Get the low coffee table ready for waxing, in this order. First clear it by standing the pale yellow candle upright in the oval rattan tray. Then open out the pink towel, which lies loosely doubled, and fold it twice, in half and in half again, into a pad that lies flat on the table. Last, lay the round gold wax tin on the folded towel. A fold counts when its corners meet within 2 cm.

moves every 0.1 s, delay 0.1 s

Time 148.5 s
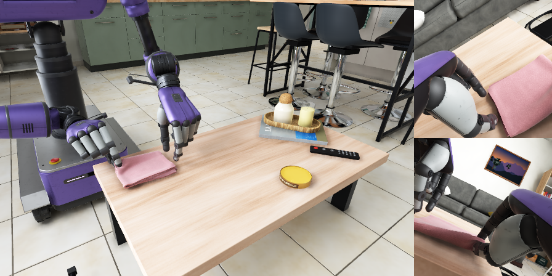C529 R416636452558567454537428442000t527569716i528599718m512578609r482575598l461573589e261585442 L466632468490599493444500583032t526459717i527376719m511424620r483429607l463430597e434594617

Li500494500m500499503r500500502
Lm500499503
L499500501500500500500
hold
hold
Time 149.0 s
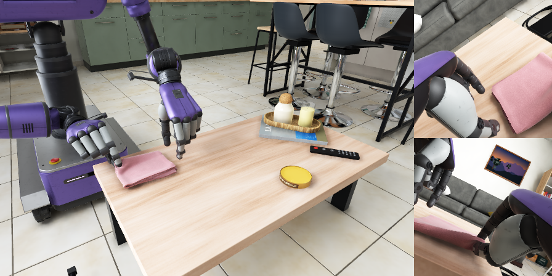C529 R416636452558567454537428441000t527569716i528599718m512578609r482575598l461573589e261585442 L467629469491600496447499585051t526472717i526365719m511424630r483429615l463432604e437593616

L500499498500503500500t500493500i500506500
L500499495500506499500t500487500i500512500
L500499492500510498500t500488500i500512500
L499499490501513498500t500490500i500511500
L500499489500514498500t500498500i500503500m500500499r500500499
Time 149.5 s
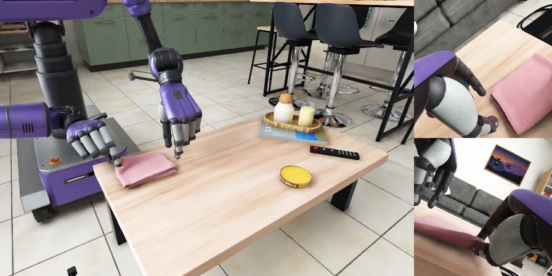C529 R416636452558567454537428441000t527569716i528599718m512578609r482575598l461573589e261585442 L467630467493600497454500589034t527460717i526375719m511424630r483429615l463432604e442592615

L500499488500515499500i500502500m499500500r500500501
L500499489499515499500t500497500i500503500r499500500
L501498488499514499500t501490498i501510498m500500496r500500497l500499497
L499498490498513499500t500498500i500503500m501500500r500501500l501500500
L500498491498512499500t500494499i500507499m500500497r500500497l501500498
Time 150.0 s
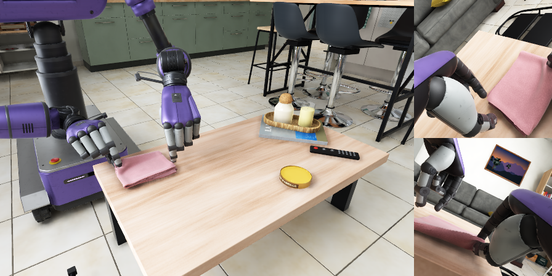C529 R416636452558567454537428441000t527569716i528599718m512578609r482575598l461573589e261585442 L467630461497600501480499598023t527453717i527383719m511424629r482429614l463431603e456587610

L500499492498511499500t499504501i499496501m500500503r500500502l500500502
L500500492499510499500
L500501493499509500500l500500502
L500502494498508500500
L500505495498506500500
